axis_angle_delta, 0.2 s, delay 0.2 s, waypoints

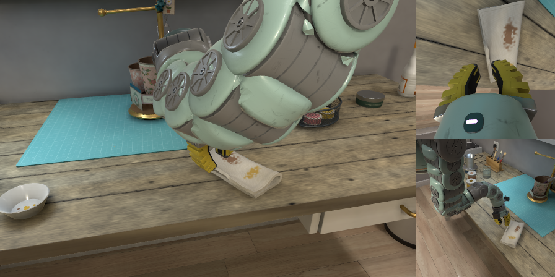R 222 278 68, 26 16 -95, 83 47 31, 24. Camera 101 -239 385, 18 87 -46, 98 -21 -1

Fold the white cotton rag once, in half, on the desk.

position: -2.2 -1.2 5.1; rotation: -0.56 0.83 0.01 6.5; gripper: 2.2
